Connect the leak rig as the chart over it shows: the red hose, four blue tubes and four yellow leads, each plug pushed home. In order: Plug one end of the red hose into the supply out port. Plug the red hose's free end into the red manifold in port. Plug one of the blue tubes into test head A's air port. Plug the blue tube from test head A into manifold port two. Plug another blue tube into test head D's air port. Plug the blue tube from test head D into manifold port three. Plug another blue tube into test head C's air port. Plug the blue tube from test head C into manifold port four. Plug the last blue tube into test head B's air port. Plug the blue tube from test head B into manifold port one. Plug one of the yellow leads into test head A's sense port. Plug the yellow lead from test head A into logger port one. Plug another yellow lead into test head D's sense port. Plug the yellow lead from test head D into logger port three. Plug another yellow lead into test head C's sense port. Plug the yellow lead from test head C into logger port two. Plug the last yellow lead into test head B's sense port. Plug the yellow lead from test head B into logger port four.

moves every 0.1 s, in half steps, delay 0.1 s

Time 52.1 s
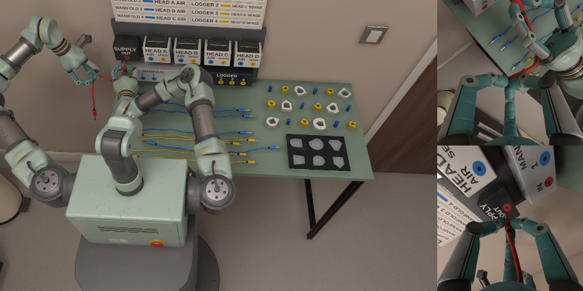C558 R420745488481513597415547477008t500485647i508505645m490506646e491699433 L396738469542591498590458489000t500506633i510493633m494496634e335702411

hold
R504498498 L506498499
R506498497 L508496499
hold
L506496497
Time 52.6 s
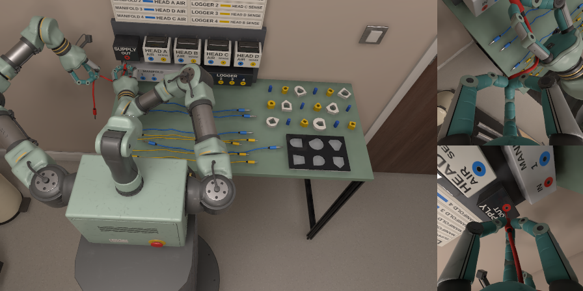C558 R420745488481513597415547477008t500485647i508505645m490506647e491699433 L396739470542591498590458489000t500506633i510493633m494496634e335702412

R504498496
hold
hold
hold
hold
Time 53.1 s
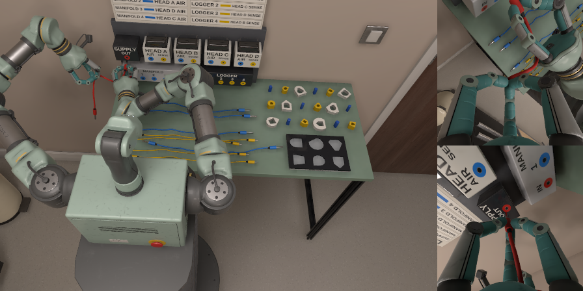C558 R420745488481513597415547477008t500485647i508505645m490506647e491699433 L396738470542591499590458489000t500506633i510493633m494496634e335702412

hold
hold
hold
hold
hold
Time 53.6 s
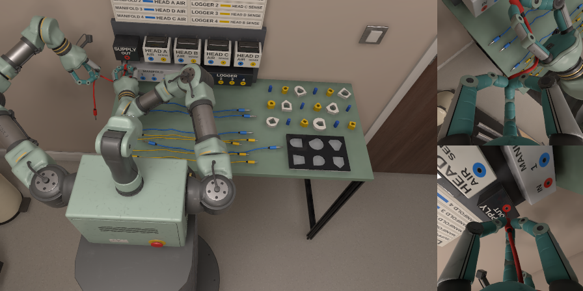C558 R420745488481513597415547477008t500485647i508505645m490506647e491699433 L396738470542591499590458489000t500506633i510493633m494496634e335702412

hold
hold
hold
hold
hold
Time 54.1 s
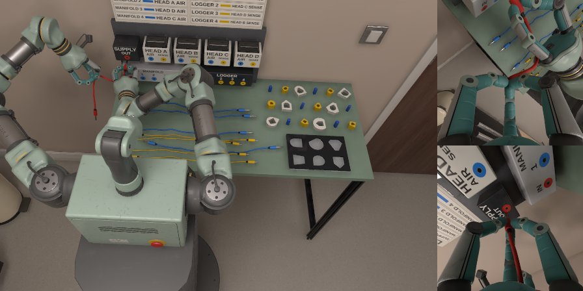C558 R420745488481513597415547477008t500485647i508505645m490506647e491699433 L396738470542591499590458489000t500506633i510493633m494496634e335702412

R499500506498500500500 L502498504
R497504512496498500500 L501498510
R496506519494498501500 L501498514
R496506519494498501500e502508502 L504498516
R498502516496498500500e506514503 L505498513
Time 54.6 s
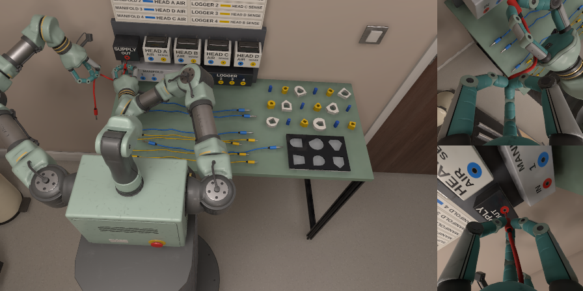C558 R420746491480516597415546475008t500485647i508505645m490506647e491699433 L396739472542591498590458489000t500506633i510493633m494496634e336702413

R500500514e506516503 L503498512
R501498512e506516503 L503498508
R503496512 L503496508
hold
Rt500513494i487492492m516490490
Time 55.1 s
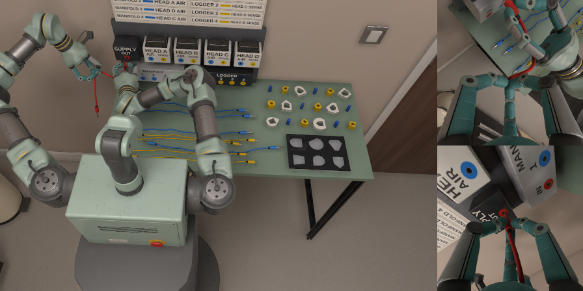C558 R419747494479517596415546473008t500485647i508505645m490507647e493702434 L396738475542591499590458489000t500506633i510493633m494496634e338701414

Rt500514493i485491491m517489489
Rt500516492i484490489m519488487
R502498504
hold
hold
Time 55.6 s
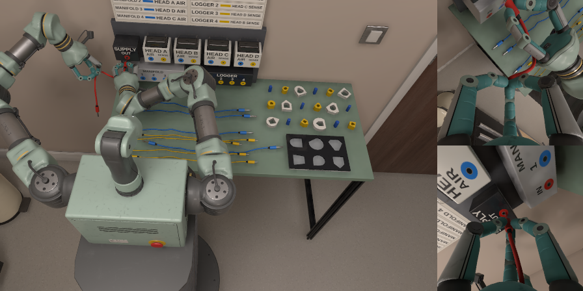C558 R419747494479517596415546473008t500485647i508505645m491507646e493702434 L396739475542591499590458489000t500506633i510493633m494496634e339701415

hold
hold
hold
hold
hold
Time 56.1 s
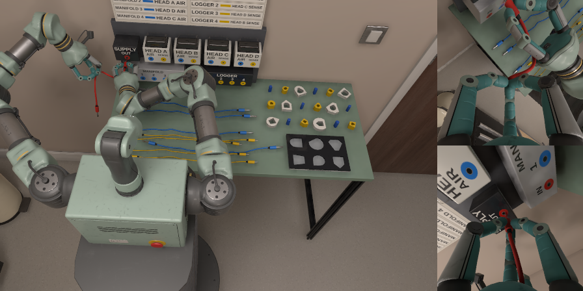C558 R419747494479517596415546473008t500485647i508505645m491507646e493702434 L396739475542591499590458489000t500506633i510493633m494496634e339701415

R502498496 L501498492
R502498486 L502498484
R502498478 L501498476
R501496472t500514493i486492492m516490490 L503496474
Rt500511495i489494494m513491492 L502494480
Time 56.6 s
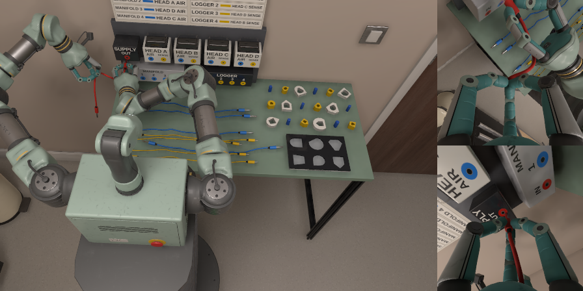C558 R419747492479517596415546473008t500485647i508505645m491507646e493702434 L396739473542591499590458489000t500506633i510493633m494496634e337701414

R500496486 L503494488
hold
Rt500512494m514491492
hold
hold
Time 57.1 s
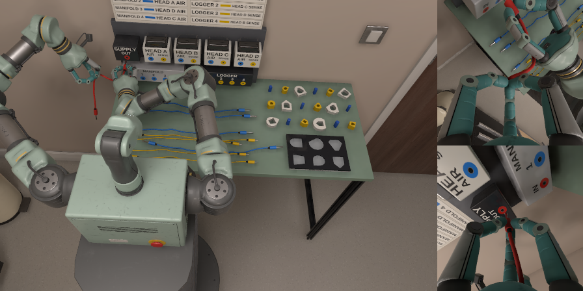C558 R419747490479517596415546473008t500485647i508505645m490507647e493702434 L396738471542591499590458489000t500506633i510493633m494496634e336701412

hold
hold
hold
hold
hold
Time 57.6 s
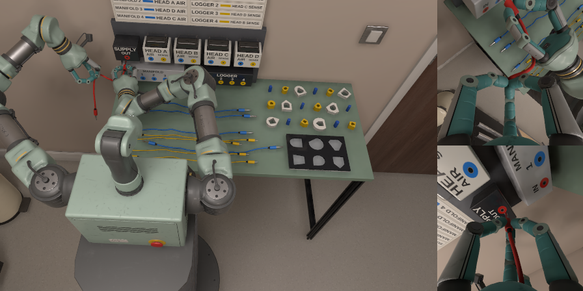C558 R419747490479517596415546473008t500485647i508505645m490507647e493702434 L396738471542591499590458489000t500506633i510493633m494496634e336701412

hold
hold
R503498506510508499500 L502498504
R503500512518514498500 L503498510
R502500516518512498500 L503498514
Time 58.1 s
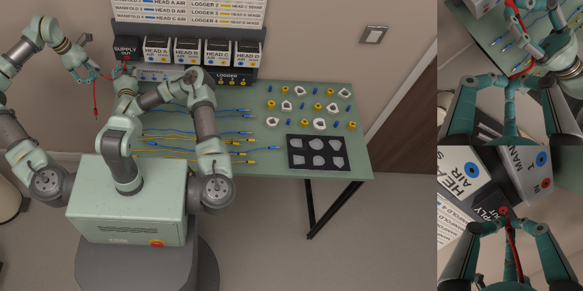C558 R419747491481515597415547477008t500485647i508505645m490507647e493703434 L396738471542591499590458489000t500506633i510493633m494496634e336701412

R503498514t500513494i487492492m516490490 L501498512
R503496514t500512494i488493493m514491491 L503496512
R503496510e488496497 L503496510
R503496506
hold
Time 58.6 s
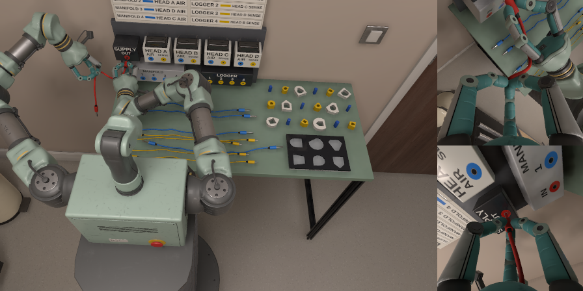C558 R419747494485509598414549483008t500485647i508505645m491507647e489707434 L396738475542591498590458489000t500506633i510493633m494496634e338701414

hold
R502496498500502500500 L504496498
hold
hold
hold
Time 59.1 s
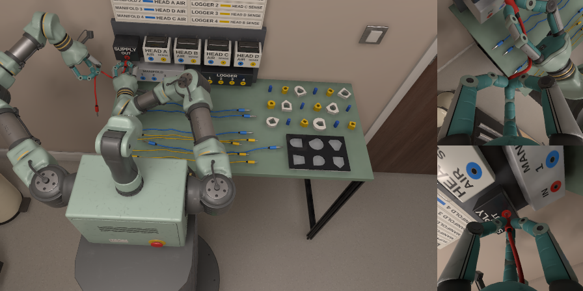C558 R419747495485509599414549483008t500485647i508505645m491507647e489706433 L396738475542591499590458489000t500506633i510493633m494496634e339701415

hold
hold
hold
hold
R503496508t500516492i483490489m519488487 L503498506t500492494i489507492m511507491
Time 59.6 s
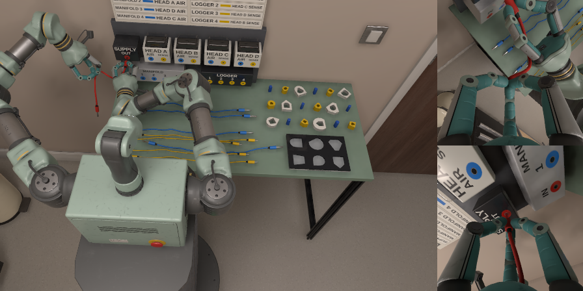C558 R419747495485509599414549483008t500485647i508505645m491507647e489706433 L396738475542591499590458489000t500506633i510493634m494496634e339701415

R504496520t500518490i481489487m521487485e504514502 L502498516t500487490i483511485m517510484
R505496530e508520503 L503498524t500484487i480513481m520513480
R505498532m521486485e506518501 L505498526m519513480
R506496536t500520489i479487484m524484482e498510500 L505496526
R506498536t500522487i476486481m526483479 L505500524i480513481
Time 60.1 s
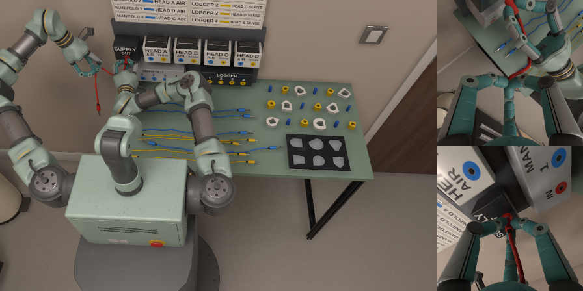C558 R419747499485509598414548483007t500486646i508505645m491507646e490708434 L396738479542591499590458489000t500505633i509493633m496496633e341700417

R506496534t500524485i474484478m529481476 L502496518
R506498521t500524486i474484479
R505498512 L502500500
R505498508m528481477 L504498496
R506498499 L503498490
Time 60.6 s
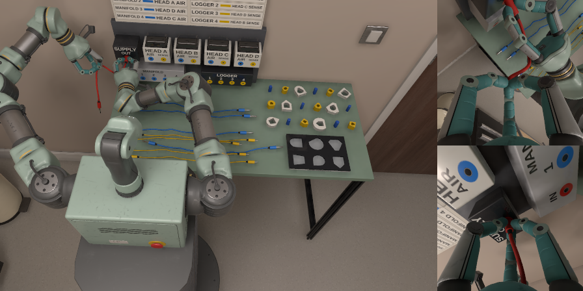C558 R419747502485509598414549483007t500487646i507505645m491508646e490709434 L396738482542591499590458489000t500505633i509493633m496496633e344700419

R505498493 L502498486
R505498493 L502498486
hold
hold
hold
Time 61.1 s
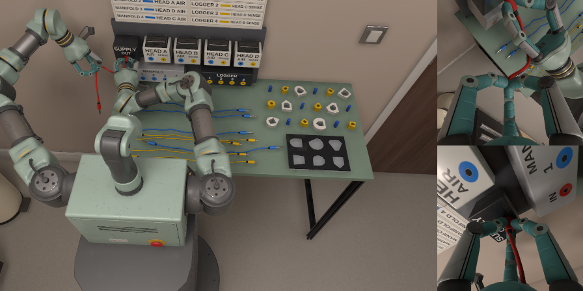C558 R419747501485508599414549483007t500486646i507505645m491508646e490709434 L396739480542591499590458489000t500505633i509493633m496496633e342700418

hold
hold
hold
hold
L504496496
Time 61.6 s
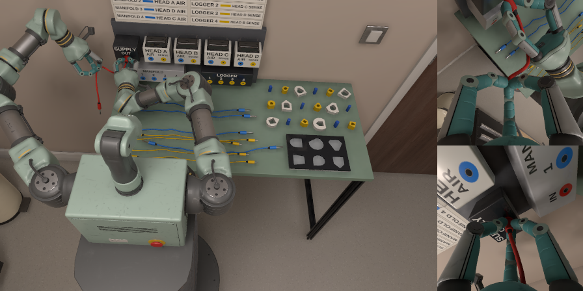C558 R419747501485508599414549483007t500486646i507505645m491508646e490709434 L396739480542591499590458489000t500505633i509493633m496496633e342700418

hold
hold
hold
Rt500520488i477486482m525483480
Rt500508495i491494493m511491491
Rt500493500i509504500m493502499
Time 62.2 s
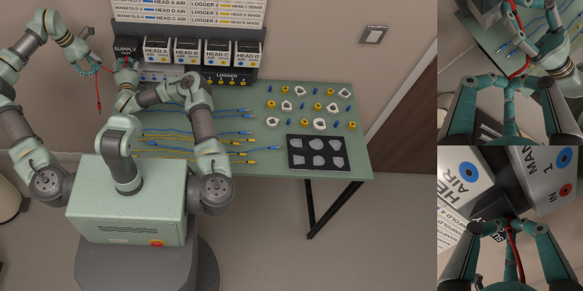C558 R419747501485508599414549483007t500486646i507505645m491508646e490709434 L396738480542591499590458489000t500505633i509493633m496496633e342700418

Rt500488500i515508501m486506500
Rt500487501i517508502m485506501
Rt500492501i510505502m487505501
R500496496t500498500m492504500
hold
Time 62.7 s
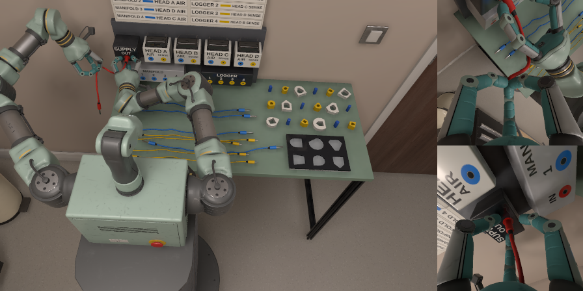C558 R420747501486509599414549483039t500473647i523513647m475514647e490709434 L397738480542591499590458489000t500505633i509493633m496496633e342700418

hold
Ri499500500
R506492483498500502500t500490500i508505500m491505500
R512484459494500505500t500489501i509505500m489507500
R523470437489500509500e535476504
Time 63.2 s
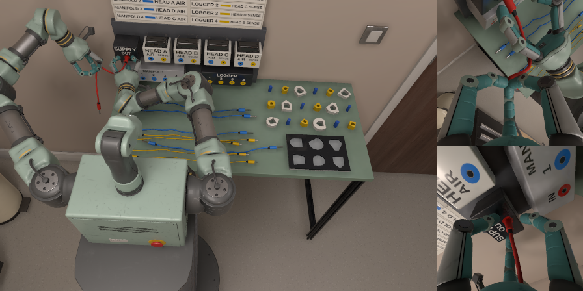C558 R420747501485509599414548483045t500471646i525514647m471516646e491709434 L396739480542591498590458489000t500505633i509493633m496496633e342700418

R534456422481500512500t500497500i504502500
R544448421474500517500
R552448424466500520500m504498500
R557454432460500522500m505497500
R560464437458498525500m505497500e586452493
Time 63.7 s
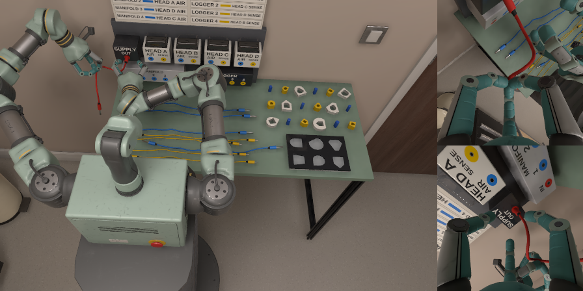C558 R428738484483525595410534475062t500463647i532519647m463521646e502702435 L396738480542591499590458489000t500505633i509493633m496496633e342700418

R561478445458498525500 L506498495500498500500
R563490453460500524500 L507500493498494500500
R564498459460500524500 L513502489494490501500
R564502461458500525500 L520506484492484501500
R564502461459498527500 L530508481490476501500
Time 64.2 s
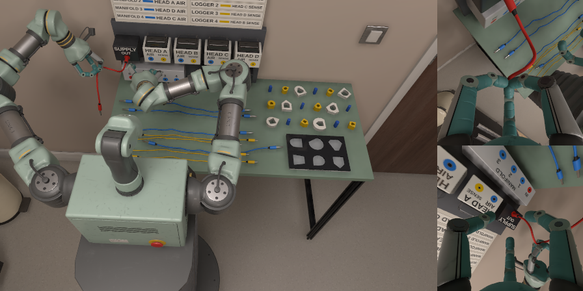C558 R439736474476547585406511468059t500463647i532519647m467519646e521694433 L397739479542591499590458492000t500505633i509493633m496496633e342700417

R562502461459498527500 L536512476486470501500
R562504459458498525500 L539512472484468500500
R562506459458498525500 L541514469484466500500
R560508459460498524500 L541514469484466500500
R558510458460498524500 L543516471484466500500
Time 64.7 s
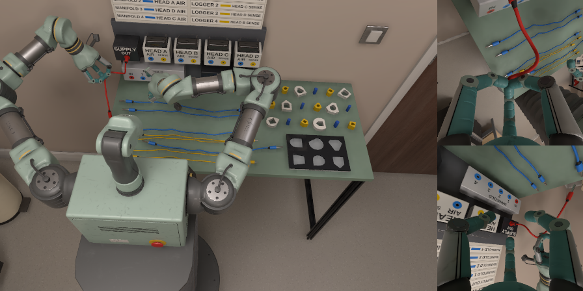C558 R454738465463567565407479468059t500463647i532519647m467519646e543694427 L405742474542591498589459518000t500505633i509493633m496496633e341703417

R550516456460498524500 L543514471484466500500
R537526454458498525500 L543514473484466500500
R519540450458498525500 L541514473484464500500
R500552446458498525500 L540516476484464500500
R488562441458498525500 L540518478482464500500
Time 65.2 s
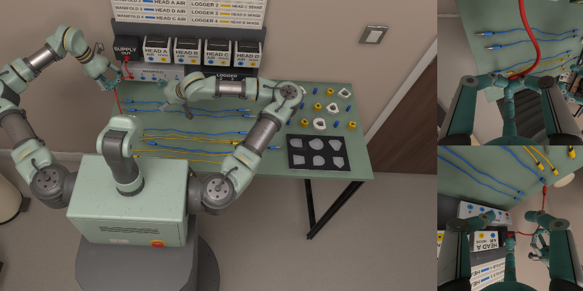C558 R462743456450575545413457476059t500463647i532519647m467519646e560701419 L413746469542591498582462543000t500505633i509493633m496496633e342707418

R481568440458498525500 L538520484482462502500
R479570440458500525500 L539522490480460502500
R476572442460500524500 L542524494480458500500
R473574440460498524500 L540526498480456500500
R473576439460498524500 L540526498480456500500
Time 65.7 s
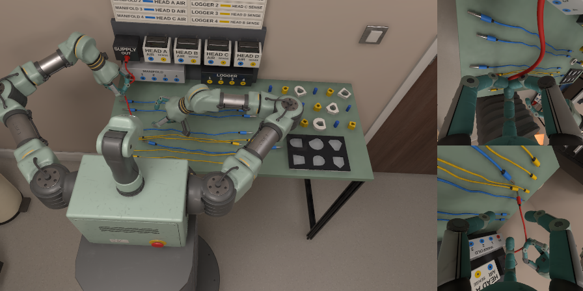C558 R457760441435574519425434495059t500463647i532519647m467519646e564715417 L423751466542591498563472572000t500505633i508493633m496496633e345711421

R478562448466498520500 L532520497484464500500
R488536467
R496512484492500505500 L508502497496492500500
hold
hold
